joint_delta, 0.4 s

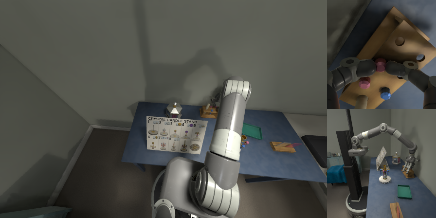R joints 4 65 -14 64 -2 62 99, 747 -142 81, 0 0 -100, -71 -70 0, 12, tips 0 -20 157, 30 114 165, 0 15 159, -30 109 170. Torso joints 864. Base. Camera 11 176 905, 58 15 -80, 26 -97 0

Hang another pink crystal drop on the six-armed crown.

R498493499503498504499488t500515493i500488507m500475484r500499500 B500500500
